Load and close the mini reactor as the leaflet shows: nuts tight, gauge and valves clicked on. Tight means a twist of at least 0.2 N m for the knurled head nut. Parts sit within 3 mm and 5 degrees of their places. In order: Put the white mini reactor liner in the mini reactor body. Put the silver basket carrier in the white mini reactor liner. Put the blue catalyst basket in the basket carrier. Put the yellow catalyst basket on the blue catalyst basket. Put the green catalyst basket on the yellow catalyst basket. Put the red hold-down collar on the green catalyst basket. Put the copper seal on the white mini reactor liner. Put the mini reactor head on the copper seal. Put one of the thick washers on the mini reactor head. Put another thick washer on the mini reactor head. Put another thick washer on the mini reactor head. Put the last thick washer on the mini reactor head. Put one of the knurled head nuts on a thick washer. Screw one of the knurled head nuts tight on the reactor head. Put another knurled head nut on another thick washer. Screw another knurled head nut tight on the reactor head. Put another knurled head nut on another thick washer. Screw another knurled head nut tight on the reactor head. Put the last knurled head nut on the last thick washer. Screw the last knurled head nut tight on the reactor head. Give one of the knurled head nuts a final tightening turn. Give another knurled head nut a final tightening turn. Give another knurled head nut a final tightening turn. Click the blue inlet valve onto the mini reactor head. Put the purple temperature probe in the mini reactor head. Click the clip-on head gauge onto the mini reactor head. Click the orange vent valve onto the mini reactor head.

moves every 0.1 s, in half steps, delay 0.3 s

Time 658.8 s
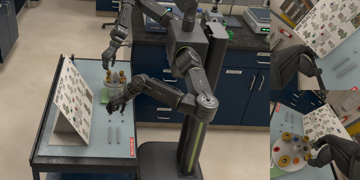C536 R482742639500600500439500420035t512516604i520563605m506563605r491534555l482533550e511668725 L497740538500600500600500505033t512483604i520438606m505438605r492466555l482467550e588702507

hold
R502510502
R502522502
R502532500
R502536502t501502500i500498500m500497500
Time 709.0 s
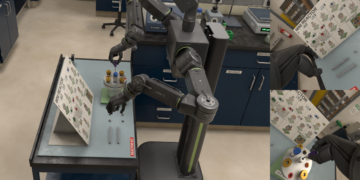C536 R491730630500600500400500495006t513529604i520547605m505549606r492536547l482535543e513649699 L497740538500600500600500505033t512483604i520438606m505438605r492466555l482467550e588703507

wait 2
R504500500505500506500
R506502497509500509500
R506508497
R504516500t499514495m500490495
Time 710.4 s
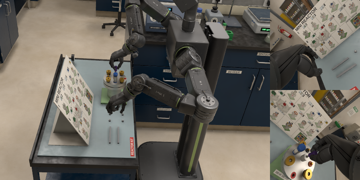C536 R491738630496600504400496495006t511529604i520546605m505550606r492536547l482535543e510651692 L497740538500600500600500505033t512483604i520438606m505438605r492466555l482467550e588702507

Rt500499500i500501500
Rt500498500i500502500m500502500
Rt500498500i500503500m500502500
Rt501495500i500507500m500506499r500499501l500499501
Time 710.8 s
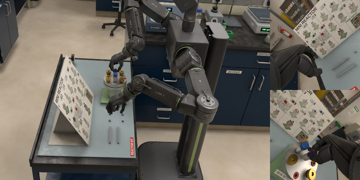C536 R491742630496600504400496495009t511527604i520547605m505551606r492536547l482535543e508654690 L497740538500600500600500505033t512483604i520438606m505438605r492466555l482467550e588703507

Rt501497500m500504499r500500503l500500502
Rr500499504l500499503
Rt501500500i500502500l501497503
Rm500499500r500498503l501498504
Rr500499504
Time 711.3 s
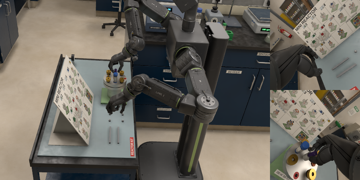C536 R491742630496600504400496495019t511523604i520553605m505556606r492536548l481535544e508654690 L497740538500600500600500505033t512483604i520438606m505438605r492466555l482467550e588703507

Rr500499504l500500502
Rr500500502
Rr500500501l500500501
hold
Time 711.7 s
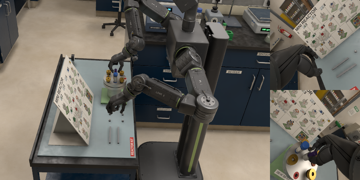C536 R491742630496600504400496495020t512523604i520555605m505556605r492534553l482533548e508654690 L497740538500600500600500505033t512483604i520438606m505438605r492466555l482467550e588703507

hold
R502478502
R501458506
R486456522
R469466544t500497500i500503500m500503500
R445484568t500495500i500505500m500505500e513498579
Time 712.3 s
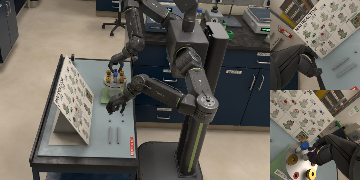C536 R491741630496600504400496495020t512523604i520555605m505555605r492534555l482533550e508654690 L497740538500600500600500505033t512483604i520438606m505438605r492466555l482467550e588703507

R425498591498500498500e514508595
R415508604e510532612
R409516610498500498500e507556620
R408524613e505584624
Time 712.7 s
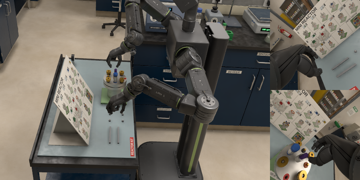C536 R487736635496600504400496495025t512521604i520558605m505558605r492534555l482533550e511651698 L497740538500600500600500505033t512483604i520438606m505438605r492466555l482467550e588703507

R408530615e509598620
R408536615500500500500e515592603
R408538615e520588588
R410542614498500500500
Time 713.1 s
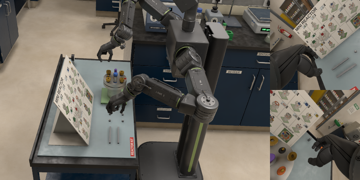C536 R473738651497600503400498495029t512518604i520560605m505560605r492534555l482533550e512658717 L497740538500600500600500505033t512483604i520438606m505438605r492466555l482467550e588703507

R410542612
R409544610498500500500e514560541
R409544610e509556529
R409546610e502548516
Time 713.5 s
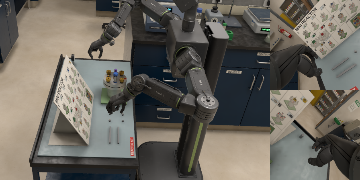C536 R457744669498600502400498494030t512518604i520560605m505560605r492534555l482533550e515672732 L497740538500600500600500505033t512483604i520438606m505438605r492466555l482467550e588703507

R409546610498502500500
R409544608
R409542606498500500500
R409540605
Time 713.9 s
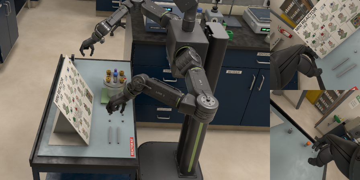C536 R443751686499600501400499494030t512518604i520560605m505560605r492534555l482533550e517681738 L497740538500600500600500505033t512483604i520438606m505438605r492466555l482467550e588703507

R412538600498500500500
R425530587
R441522567
R462512540
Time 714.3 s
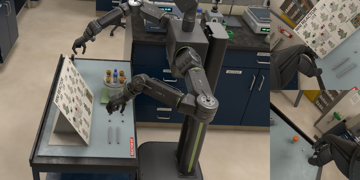C536 R428758704500600500400500494030t512518604i520560605m505560605r492534555l482533550e515687737 L497740538500600500600500505033t512483604i520438606m505438605r492466555l482467550e588703507

hold
hold
hold
hold
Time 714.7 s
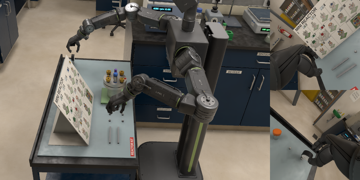C536 R418763717501600500400501495030t512518604i520560605m505560605r492534555l482533550e511695732 L497740538500600500600500505033t512483604i520438606m505438605r492466555l482467550e588703507

hold
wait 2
R502498498
hold
hold
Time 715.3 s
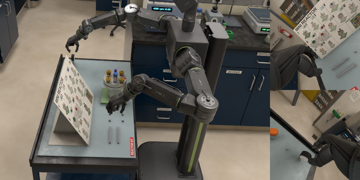C536 R416763717500600500400500495030t512518604i520560605m505560605r492534555l482533550e510696731 L497740538500600500600500505033t512483604i520438606m505438605r492466555l482467550e588703507

R504498500
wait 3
R502510500
R500524500
R500538500
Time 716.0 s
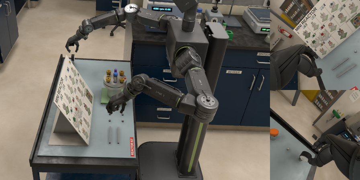C536 R417763717500600500400500495030t512518604i520560605m505560605r492534555l482533550e510696731 L497740538500600500600500505033t512483604i520438606m505438605r492466555l482467550e588703507

R502546500
R502544500
R502536502
R502522502
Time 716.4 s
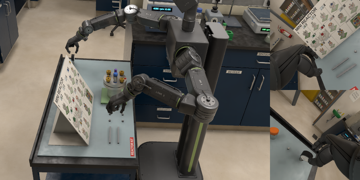C536 R416766717500600500400500495030t512518604i520560605m505560605r492534555l482533550e510698730 L497740538500600500600500505033t512483604i520438606m505438605r492466555l482467550e588703507

hold
hold
Rt500503500i500498500m500497500
Rt500506500i500496500m500495500
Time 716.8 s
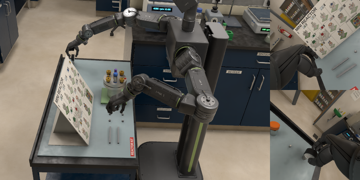C536 R416773717500600500400500495030t512518604i520560605m505560605r492534555l482533550e509702728 L497740538500600500600500505033t512483604i520438606m505438605r492466555l482467550e588703507

Ri500496500m500495500
Rt500505500i500496500m500494500
Rt500504500i500496500m500495500
R504498500t500504500i500496500m500494500
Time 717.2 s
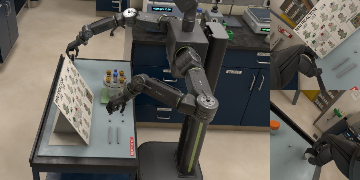C536 R416773717500600500400500495025t512521604i520558605m505558605r492534555l482533550e509702728 L497740538500600500600500505033t512483604i520438606m505438605r492466555l482467550e588703507

Rt500499500i500495500m500499499
Rt500501500i500499500m500498499
Rt501511497i499497499m500495498r500500499
Rt502521493i499494497m499491496r500500497l501500498
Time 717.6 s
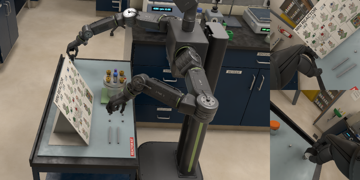C536 R416773717500600500400500495016t512525605i520554605m505552606r492534555l482533550e509702728 L497740538500600500600500505033t512483604i520438606m505438605r492466555l482467550e588703507

Rt503525490i498490496m499488495
Ri498489496
Rm500487494r500500498l501500498
Rt502522491r500500498
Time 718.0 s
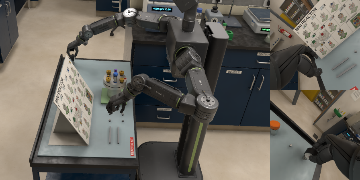C536 R416773717500600500400500495014t513526604i520553605m505552605r492534554l482533549e509702728 L497740538500600500600500505033t512483604i520438606m505438605r492466555l482467550e588703507

Rr500500498l500500498
hold
Rr500500498l500500498
hold
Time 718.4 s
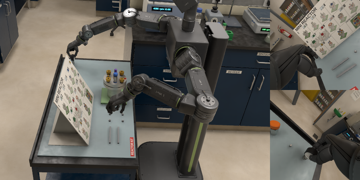C536 R416773717500600500400500495013t513527604i519553605m506552605r492534551l483533547e509702728 L497740538500600500600500505033t512483604i520438606m505438605r492466555l482467550e588703507

hold
R504476498r500501498l500501499e498478500
R506454495e501466508
R516428480
R532416464
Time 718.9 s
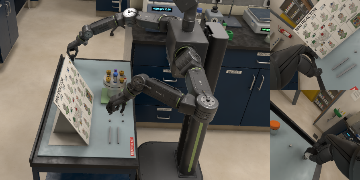C536 R416773717500600500400500495013t513527604i519552605m506552605r492534549l482533544e509702728 L497740538500600500600500505033t512483604i520438606m505438605r492466555l482467550e588703507

R550410440
R564412423r499501499l500501499
R572420406e524428521
R578426399
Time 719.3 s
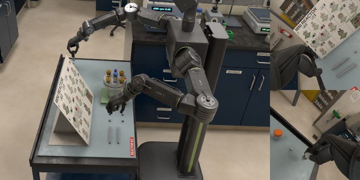C536 R419763713500600500400500495013t513527604i519552605m506552605r492534548l482534543e510695731 L497740538500600500600500505033t512483604i520438606m505438605r492466555l482467550e588703507

R583434394
R585440392
R587444390
R587448390e498458482
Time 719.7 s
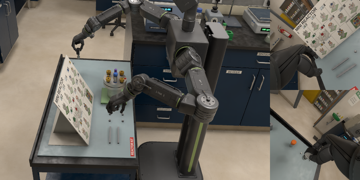C536 R430750699499600500400499495013t513527604i519552605m506552605r491535547l482535543e515683736 L497740538500600500600500505033t512483604i520438606m505438605r492466555l482467550e588703507

R586450388
R586454386
R586456386
R588460386e478460448
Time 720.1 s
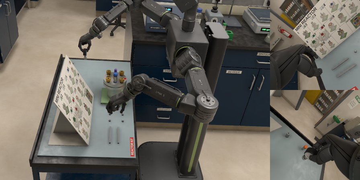C536 R443742681499600500400499495013t513527604i519552605m506552605r491535547l482535543e517676736 L497740538500600500600500505033t512483604i520438606m505438605r492466555l482467550e588703507

R588464386e475460438
R590468386e472460429
R590472386e471464421
R588476386e472462410
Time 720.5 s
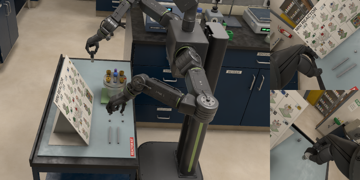C536 R456735663500600500400500495013t513527604i519552605m506552605r491535547l482535543e515670730 L497740538500600500600500505033t512483604i520438606m505438605r492466555l482467550e588703507

R585484390e481452399
R580496399e485456397
R566510418e486470409
R550520440e490482425
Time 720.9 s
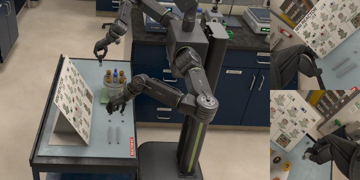C536 R470731644500600500400500495013t513527604i519552605m506552605r491535547l482535543e510664719 L497740538500600500600500505033t512483604i520438606m505438605r492466555l482467550e588703507

R531518466498502500500e493492452
R517512486t501522491i500490497m498487494r500501500e497494472
hold
hold
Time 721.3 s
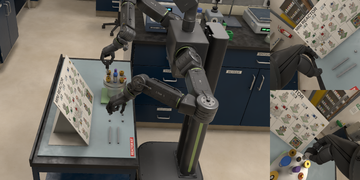C536 R480732631500600500400500495013t513527604i519552605m506552605r491535547l482535543e508658704 L497740538500600500600500505033t512483604i520438606m505438605r492466555l482467550e588703507

hold
hold
hold
hold
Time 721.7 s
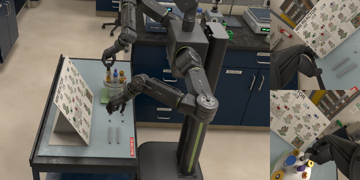C536 R481733630500600500400500496013t512527604i521552605m505552606r491536547l482535543e508657700 L497740538500600500600500505033t512483604i520438606m505438605r492466555l482467550e588702507

R500500504
hold
hold
R502498504
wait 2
R502498504500498502500
R502500504500496504500
R502508504500496504500
R502516502
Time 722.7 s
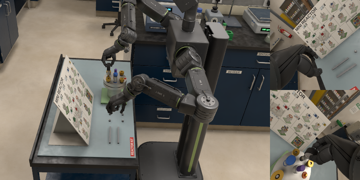C536 R481733630500600500400500496013t512527604i521552605m505552606r491536547l482535543e508657701 L497740538500600500600500505033t512483604i520438606m505438605r492466555l482467550e588702507

R502522502500498502500
R502524502
hold
hold
